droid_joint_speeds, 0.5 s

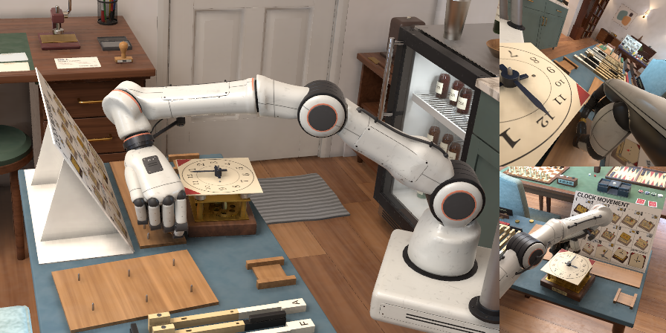R joints -15 54 45 -16 133 -164, 619 266 13, -12 -3 -99, -70 71 6, 0, tips 25 49 154, 26 80 157, 10 63 90, -14 59 81, -31 59 73. Torso joints 345. Base. Camera 71 1614 913, 25 -86 -45, -95 -31 7

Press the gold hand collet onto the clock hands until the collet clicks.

[0.00, 0.00, -0.03, -0.03, 0.04, -0.01, 1.00, 0.000, 0.000, 0.000, 0.000, 0.000, 0.000, 0.000, 0.004, -0.003, 0.001, 0.003, -0.002, -0.001, 0.002, -0.001, 0.000, 0.000, 0.000, 0.000]
